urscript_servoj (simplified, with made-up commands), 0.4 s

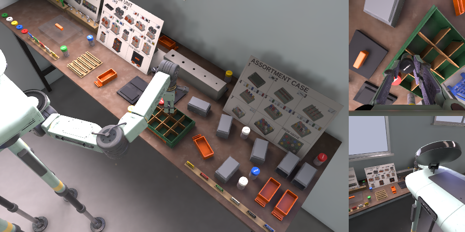R joints 78 101 -85 93 -78 95 68, 688 -274 68, 0 0 -100, -79 -62 0, 32. Torso joints 586. Base. Camera 127 -807 1143, 41 37 -83, 67 -74 0
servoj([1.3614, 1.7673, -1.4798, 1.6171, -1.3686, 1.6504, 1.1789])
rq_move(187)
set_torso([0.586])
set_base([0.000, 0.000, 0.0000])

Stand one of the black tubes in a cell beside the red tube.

servoj([1.3627, 1.7642, -1.4829, 1.6201, -1.3721, 1.6465, 1.1803])
rq_move(199)
